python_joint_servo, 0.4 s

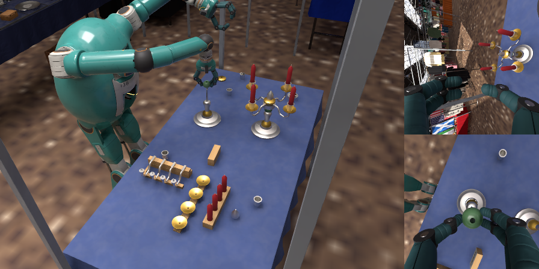R joints 106 9 -81 53 108 -78 37, 469 163 984, -6 17 -98, 89 46 3, 28, tips 0 -23 145, 12 22 147, -12 23 147. L joints 110 82 -74 119 -122 68 -108, 560 234 1274, 91 0 -42, -42 0 -91, 30, tips 0 24 129, 12 -23 131, -12 -23 131. Torso joints 486. Base. Camera 1022 -1123 1883, -31 69 -66, 92 40 -2
right.servo_j([1.854, 0.150, -1.420, 0.926, 1.877, -1.370, 0.638])
right.gripper.move(0.028)
right.move_thumb(0.000, -0.023, 0.145)
right.move_index(0.012, 0.022, 0.147)
right.move_middle(-0.012, 0.023, 0.147)
left.servo_j([1.913, 1.438, -1.283, 2.084, -2.132, 1.192, -1.888])
left.gripper.move(0.030)
left.move_thumb(0.000, 0.024, 0.129)
left.move_index(0.012, -0.023, 0.131)
left.move_middle(-0.012, -0.023, 0.131)
torso.move(0.486)
base.move(0.000, 0.000, 0.000)

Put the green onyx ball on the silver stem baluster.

right.servo_j([1.843, 0.143, -1.424, 0.922, 1.869, -1.361, 0.636])
right.gripper.move(0.014)
right.move_thumb(0.000, 0.001, 0.135)
right.move_index(0.012, 0.001, 0.139)
right.move_middle(-0.012, 0.002, 0.139)
left.move_thumb(0.000, 0.024, 0.130)
